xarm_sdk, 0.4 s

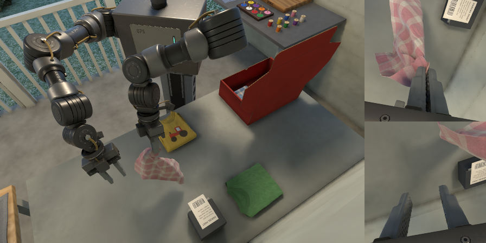R 667 -1 1067, 18 35 -92, -68 72 14, 39. L 562 118 1127, 36 14 -92, 65 67 35, 2. Base. Camera 866 322 1777, -55 -18 -82, -25 97 -5
right.set_servo_cartesian([666.5, -1.1, 1067.4, 171.2, 21.8, -139.9])
right.set_gripper_position(300)
left.set_servo_cartesian([561.8, 118.3, 1127.0, 159.2, 8.6, 132.4])
left.set_gripper_position(18)
base.move(0.0, 0.0, 0.0)

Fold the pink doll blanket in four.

right.set_servo_cartesian([662.0, -9.9, 1060.1, 167.6, 18.8, -147.4])
right.set_gripper_position(323)
left.set_servo_cartesian([550.5, 115.4, 1142.2, 161.1, 9.0, 130.7])
left.set_gripper_position(0)
base.move(0.2, 0.0, 0.0)
